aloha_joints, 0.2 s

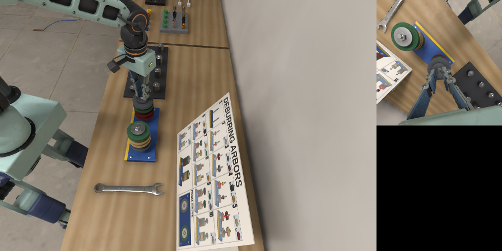R joints 4 21 51 111 -19 57 161, 368 266 169, 0 1 -100, -96 28 0, 18. Torso joints 330. Base. Camera 600 -221 758, -6 56 -83, 97 23 9
[0.078, 0.369, 0.887, 1.935, -0.335, 0.988, 2.818, 0.13, 0.330, 0.000, 0.000, 0.000]

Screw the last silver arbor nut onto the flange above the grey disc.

[0.079, 0.370, 0.889, 1.928, -0.336, 0.995, 2.809, 0.24, 0.330, 0.000, 0.000, 0.000]
